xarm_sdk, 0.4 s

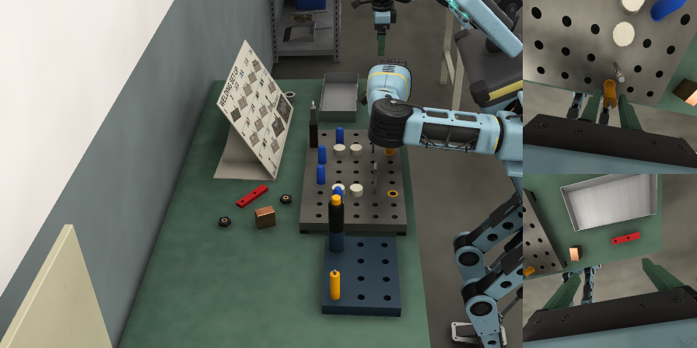R 389 -403 236, 0 1 -100, -1 -100 -1, 110. L 369 -63 104, -1 -1 -100, 0 -100 1, 31. Base. Camera 493 1579 1165, 13 -80 -59, -99 -11 -7
right.set_servo_cartesian([389.3, -403.3, 235.6, -179.7, 0.0, -0.4])
right.set_gripper_position(850)
left.set_servo_cartesian([369.1, -62.7, 104.4, 179.6, 0.4, -0.1])
left.set_gripper_position(242)
base.move(0.0, 0.0, 0.0)

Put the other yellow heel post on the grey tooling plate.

right.set_servo_cartesian([389.1, -403.3, 235.8, -179.7, 0.0, -0.4])
left.set_servo_cartesian([373.7, -42.5, 166.0, 179.5, 0.4, -0.1])
base.move(0.0, -0.1, 0.0)
